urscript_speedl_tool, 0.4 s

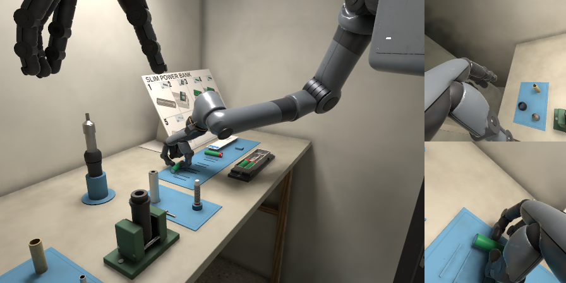R -102 347 765, 0 100 0, -85 0 52, 5, tips 17 31 107, 25 59 109, 6 45 65, -14 43 57. L -121 17 316, 0 100 0, 99 0 15, 96, tips 17 13 122, 29 -106 123, 6 -107 125, -18 -107 121. Base. Camera 1159, 0 33 95, 100 -1 0

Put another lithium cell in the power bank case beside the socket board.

speedl(in_tool([-0.065, -0.062, -0.089, -0.03, -0.04, 0.08]), a=5) # right
rq_move(255) # right
set_thumb([0.000, 0.000, 0.000]) # right
set_index([0.000, 0.000, 0.000]) # right
set_middle([0.000, 0.000, 0.000]) # right
set_ring([0.000, 0.000, 0.000]) # right
speedl(in_tool([0.000, 0.000, 0.000, 0.00, 0.00, 0.00]), a=5) # left
rq_move(0) # left
set_thumb([0.000, 0.000, 0.000]) # left
set_index([0.000, 0.000, 0.000]) # left
set_middle([0.000, 0.000, 0.000]) # left
set_ring([0.000, 0.000, 0.000]) # left
set_base([0.000, 0.000, 0.000])
